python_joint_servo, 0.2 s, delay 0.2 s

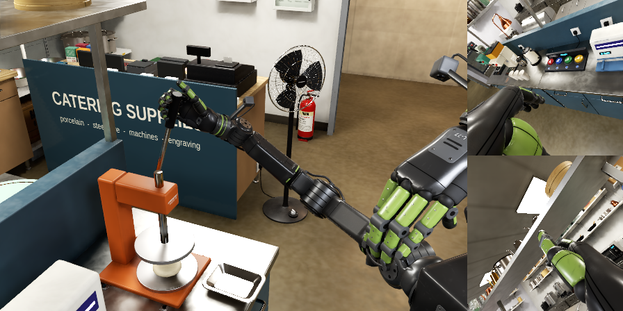R joints 5 83 41 60 147 -38 5, 421 -682 559, 78 58 21, 43 -76 48, 0, tips 63 96 80, 23 80 105, 5 85 111, -14 78 106, -32 68 91. L joints 162 2 -87 50 116 -115 54, 297 -7 642, 0 0 -100, -100 0 0, 96, tips 15 12 123, 21 -106 124, 4 -106 125, -13 -107 122, -28 -104 102. Torso joints 420. Camera 653 301 970, -33 -82 -47, -93 37 0
right.servo_j([0.096, 1.443, 0.720, 1.054, 2.566, -0.661, 0.079])
right.gripper.move(0.000)
right.move_thumb(0.063, 0.096, 0.080)
right.move_index(0.023, 0.080, 0.105)
right.move_middle(0.005, 0.085, 0.111)
right.move_ring(-0.014, 0.078, 0.106)
right.move_little(-0.032, 0.068, 0.091)
left.servo_j([2.833, 0.043, -1.517, 0.866, 2.023, -2.011, 0.945])
left.gripper.move(0.096)
left.move_thumb(0.015, 0.012, 0.123)
left.move_index(0.021, -0.106, 0.124)
left.move_middle(0.004, -0.106, 0.125)
left.move_ring(-0.013, -0.107, 0.122)
left.move_little(-0.028, -0.104, 0.102)
torso.move(0.420)

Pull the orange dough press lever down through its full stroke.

right.servo_j([0.050, 1.583, 0.544, 1.005, 2.739, -0.408, 0.109])
right.move_index(0.023, 0.081, 0.104)
right.move_little(-0.032, 0.067, 0.090)
left.servo_j([2.834, 0.045, -1.516, 0.868, 2.024, -2.012, 0.946])
